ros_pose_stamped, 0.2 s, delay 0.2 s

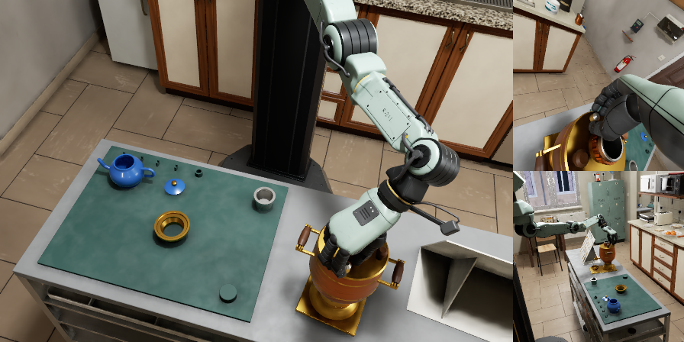R 780 355 274, 0 0 -100, 67 -74 0, 22, tips 19 36 149, 31 77 150, 8 77 150, -13 49 78. Base. Camera 1274 298 1093, -61 -18 -77, -33 94 4
pose: {position: {x: 0.7803, y: 0.3546, z: 0.2736}, orientation: {x: 0.934, y: 0.358, z: 0.002, w: 0.000}}
gripper: {position: 0.0220}
thumb: {thumb_x: 0.0193, thumb_y: 0.0356, thumb_z: 0.1485}
index: {index_x: 0.0311, index_y: 0.0766, index_z: 0.1497}
middle: {middle_x: 0.0083, middle_y: 0.0769, middle_z: 0.1495}
ring: {ring_x: -0.0133, ring_y: 0.0486, ring_z: 0.0785}
base: {forward: 0.0000, left: 0.0000, turn_left: 0.000}

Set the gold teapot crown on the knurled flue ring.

pose: {position: {x: 0.7802, y: 0.3547, z: 0.2803}, orientation: {x: 0.934, y: 0.358, z: 0.002, w: 0.000}}
gripper: {position: 0.0208}
thumb: {thumb_x: 0.0193, thumb_y: 0.0366, thumb_z: 0.1485}
index: {index_x: 0.0311, index_y: 0.0768, index_z: 0.1502}
middle: {middle_x: 0.0083, middle_y: 0.0766, middle_z: 0.1494}
ring: {ring_x: -0.0132, ring_y: 0.0485, ring_z: 0.0794}
